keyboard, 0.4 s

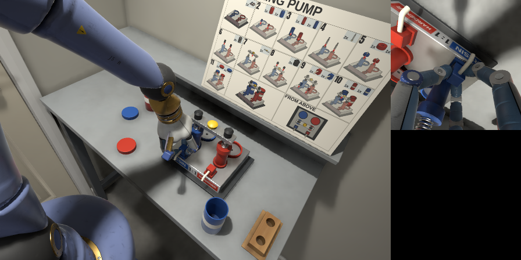R 8 510 404, 24 96 10, -79 14 59, 19, tips 0 -15 146, 15 10 146, -16 10 146. Base. Camera 589, 6 73 68, 100 -8 0

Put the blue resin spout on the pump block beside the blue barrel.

> d3 f1 e1 x15
